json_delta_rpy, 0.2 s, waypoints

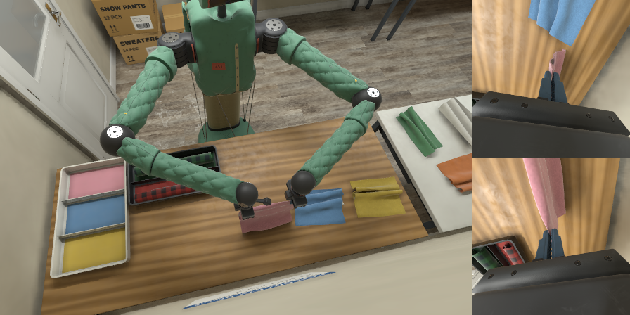R 848 -62 215, 5 0 -100, 100 0 5, 4. L 847 153 215, 5 0 -100, 100 1 5, 4. Base. Camera 1080 -155 1272, -42 9 -90, 21 98 1

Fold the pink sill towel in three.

{"right": {"position": {"x": -25.4, "y": 0.4, "z": -17.9}, "rotation": {"roll": 0.0, "pitch": -0.8, "yaw": 0.0}}, "left": {"position": {"x": -25.6, "y": -0.9, "z": -16.4}, "rotation": {"roll": 0.0, "pitch": -1.2, "yaw": 0.0}, "grip": 0.04}, "base": {"forward": 0.1, "left": -0.1, "turn_left": 0.0}}
